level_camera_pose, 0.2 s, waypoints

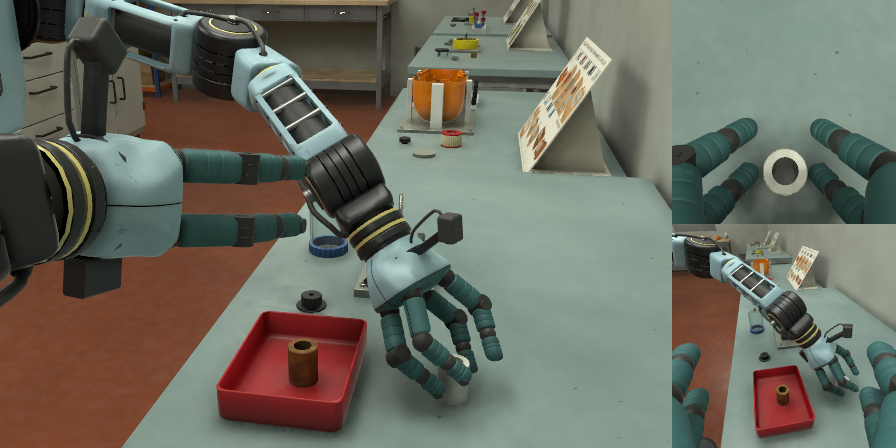R -91 147 462, 35 24 91, 93 1 -36, 112, tips 19 -66 131, 19 66 131, -19 66 131, -19 -66 131. L 120 371 595, 51 71 -47, -68 0 -74, 36, tips 18 26 132, 19 -26 132, -19 -27 131, -19 27 131. Base. Camera 410, 0 35 93, 100 0 0
R477537365535524591593501464112t500500500i500500500m500500500r500500500 L530593399551571453432500426036t500500500i500500500m500500500r500500500 B500500500

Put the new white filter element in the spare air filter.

R477537366535524591593501464112 L530593399551571452431500427024t500497500i500506499m500506499r500494499
